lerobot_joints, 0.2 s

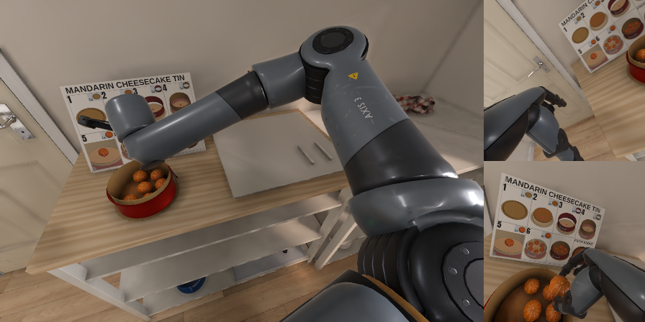R joints 104 48 -99 110 63 -70 129, 620 2 148, 13 26 -96, 86 -52 -2, 21, tips 17 20 123, 26 70 125, 6 45 63, -14 43 56. L joints 15 91 -10 119 71 -62 38, 562 381 154, 0 0 -100, -100 0 0, 66, tips 17 11 123, 28 -100 125, 6 -44 75, -13 -40 67. Torso joints 635. Base. Head -28 43. Camera 123 -39 516, 65 -34 -68, -47 -88 0
{"right_j1.pos": 104.0, "right_j2.pos": 48.1, "right_j3.pos": -98.8, "right_j4.pos": 109.9, "right_j5.pos": 63.0, "right_j6.pos": -70.5, "right_j7.pos": 129.2, "right_grip.pos": 22, "right_thumb_x.pos": 16.7, "right_thumb_y.pos": 20.1, "right_thumb_z.pos": 123.2, "right_index_x.pos": 25.6, "right_index_y.pos": 70.4, "right_index_z.pos": 124.9, "right_middle_x.pos": 5.6, "right_middle_y.pos": 45.5, "right_middle_z.pos": 63.4, "right_ring_x.pos": -13.6, "right_ring_y.pos": 43.1, "right_ring_z.pos": 56.4, "left_j1.pos": 14.6, "left_j2.pos": 90.7, "left_j3.pos": -10.2, "left_j4.pos": 118.8, "left_j5.pos": 70.9, "left_j6.pos": -62.2, "left_j7.pos": 38.0, "left_grip.pos": 69, "left_thumb_x.pos": 17.3, "left_thumb_y.pos": 10.9, "left_thumb_z.pos": 122.6, "left_index_x.pos": 28.4, "left_index_y.pos": -99.8, "left_index_z.pos": 125.5, "left_middle_x.pos": 5.6, "left_middle_y.pos": -43.9, "left_middle_z.pos": 75.2, "left_ring_x.pos": -13.1, "left_ring_y.pos": -40.4, "left_ring_z.pos": 66.7, "t1.pos": 635.5, "forward.pos": 0.0, "left.pos": 0.0, "turn_left.pos": 0.0, "pan.pos": -28.0, "tilt.pos": 42.9}

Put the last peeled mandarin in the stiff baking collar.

{"right_j1.pos": 105.3, "right_j2.pos": 38.4, "right_j3.pos": -98.0, "right_j4.pos": 101.1, "right_j5.pos": 65.7, "right_j6.pos": -71.1, "right_j7.pos": 129.1, "right_grip.pos": 6, "right_thumb_x.pos": 20.1, "right_thumb_y.pos": 35.3, "right_thumb_z.pos": 120.1, "right_index_x.pos": 24.7, "right_index_y.pos": 55.8, "right_index_z.pos": 120.8, "right_middle_x.pos": 5.6, "right_middle_y.pos": 45.5, "right_middle_z.pos": 63.3, "right_ring_x.pos": -13.5, "right_ring_y.pos": 43.2, "right_ring_z.pos": 56.4, "left_j1.pos": 14.3, "left_j2.pos": 90.7, "left_j3.pos": -10.1, "left_j4.pos": 118.8, "left_j5.pos": 70.8, "left_j6.pos": -61.9, "left_j7.pos": 38.0, "left_grip.pos": 69, "left_thumb_x.pos": 17.6, "left_thumb_y.pos": 10.5, "left_thumb_z.pos": 122.7, "left_index_x.pos": 29.2, "left_index_y.pos": -103.5, "left_index_z.pos": 124.1, "left_middle_x.pos": 5.6, "left_middle_y.pos": -43.5, "left_middle_z.pos": 75.4, "left_ring_x.pos": -12.9, "left_ring_y.pos": -40.4, "left_ring_z.pos": 66.6, "t1.pos": 636.6, "forward.pos": 0.0, "left.pos": 0.0, "turn_left.pos": 0.0, "pan.pos": -27.9, "tilt.pos": 43.0}
